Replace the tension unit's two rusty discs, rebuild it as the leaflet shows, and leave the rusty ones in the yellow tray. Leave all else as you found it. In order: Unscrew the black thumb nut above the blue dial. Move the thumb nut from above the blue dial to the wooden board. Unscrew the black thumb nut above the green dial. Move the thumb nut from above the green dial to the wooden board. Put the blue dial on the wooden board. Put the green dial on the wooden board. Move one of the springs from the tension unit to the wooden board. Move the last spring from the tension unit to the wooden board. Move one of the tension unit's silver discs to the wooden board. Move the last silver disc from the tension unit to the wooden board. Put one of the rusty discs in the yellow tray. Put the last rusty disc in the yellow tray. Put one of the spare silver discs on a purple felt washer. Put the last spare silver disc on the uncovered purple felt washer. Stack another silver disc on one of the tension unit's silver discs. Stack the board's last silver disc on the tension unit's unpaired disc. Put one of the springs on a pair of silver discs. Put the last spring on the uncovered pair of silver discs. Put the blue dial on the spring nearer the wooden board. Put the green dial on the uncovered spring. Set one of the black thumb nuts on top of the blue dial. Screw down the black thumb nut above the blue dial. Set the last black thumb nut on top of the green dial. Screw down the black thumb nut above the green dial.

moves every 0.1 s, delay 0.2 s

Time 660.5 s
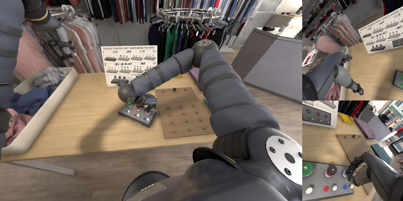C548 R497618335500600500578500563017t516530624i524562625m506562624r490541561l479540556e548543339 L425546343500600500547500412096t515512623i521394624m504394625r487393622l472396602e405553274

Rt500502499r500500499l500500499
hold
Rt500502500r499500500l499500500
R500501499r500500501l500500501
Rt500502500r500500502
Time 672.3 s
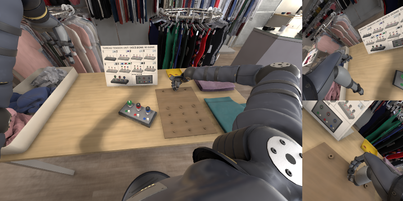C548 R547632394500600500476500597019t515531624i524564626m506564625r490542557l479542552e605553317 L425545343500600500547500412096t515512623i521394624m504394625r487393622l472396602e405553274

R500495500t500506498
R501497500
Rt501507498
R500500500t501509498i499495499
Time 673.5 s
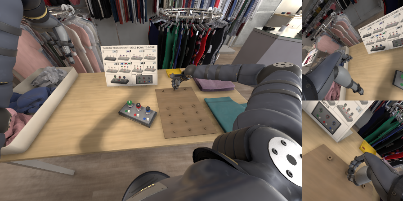C548 R547629395500600500476500597019t515531624i524565626m506565625r490543556l479542551e606553316 L425545343500600500547500412096t515512623i521394624m504394625r487393622l472396602e405553274

R501495500t501504499m500498499r500500501l500499501
R500490499t500505499
R498486499
R493484496t500507498
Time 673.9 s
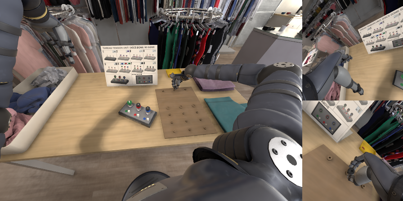C548 R548628395500600500476500597019t515530624i524565626m506564625r490543556l479542551e606553316 L425545343500600500547500412096t515512623i521394624m504394625r487393622l472396602e405553273

R486483492
R478486488t501507498m500497499
R470489484t501507498i499495498l500501500
R465489481t501508498m500496499r500500499l500501499
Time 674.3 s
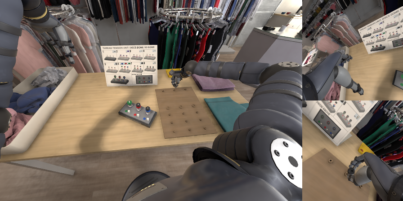C548 R544621393500600500476500597019t515531624i524565626m506565625r490543557l478541552e607552315 L425545343500600500547500412096t515512623i521394624m504394625r487393622l472396602e405553274

R464489480t501509498
R463490480t501512497i499494499m500495499
R462492480t501513496i499493498m500495498e482491514
R461492480t501511496e479490515
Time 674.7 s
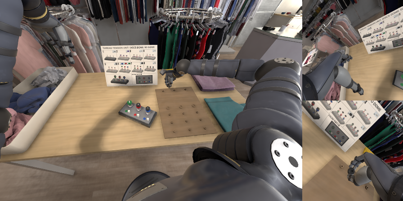C548 R530616385500600500476500597019t515531624i523564625m506564625r490543557l478542551e603550319 L425545343500600500547500412096t515512623i521394624m504394625r487393622l472396602e405553274

R461490481t501509497i499494498m500496498e478490515
R461490480t501509498e474490516
R460491480t501512497i499494499m500495499e471490516
R461493479500498500500t501513496m500495498e471492514
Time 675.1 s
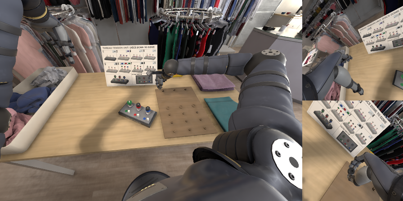C548 R513612376500600500477500597018t515531624i524564625m506564625r490543556l478542551e594546326 L425545343500600500547500412096t515512623i521394624m504394625r487393622l472396602e405553273

R462495478500496500500i499493498e472493512
R463496477500494500500t501511497i499493498m500495498e473494511
R463497476499492501500t501509498i499494498m500496499e473495509
R465499477499491501500e474496508
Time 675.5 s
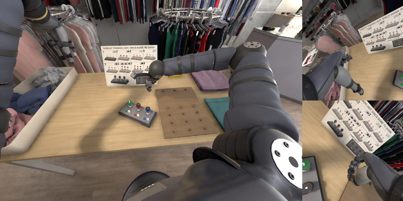C548 R496610367500600500474500596018t515532624i524565626m506564625r490543556l478542551e581542332 L425545343500600500547500412096t515512623i521394624m504394625r487393622l472396602e405553273

R468501479500491500500e475498507
R472501482500492500500t501509498i499495499e477498506
R475501484500493500500t501508498i500496499m500497499e479499504
R480500487500494500500t501507498e483499503
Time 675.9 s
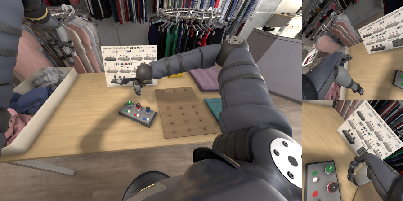C548 R480609357500600500462500592018t515531624i524564625m506564625r490543556l478542551e569541336 L425546343500600500547500412096t515512623i521394624m504394625r487393622l472396602e405553274

R485502489500496500500t501506498m500498499e487500502
R488504492500498501500t501505499i499497499
R491507494r500500501l501500501
R494507497t501508498i499496499m500497499
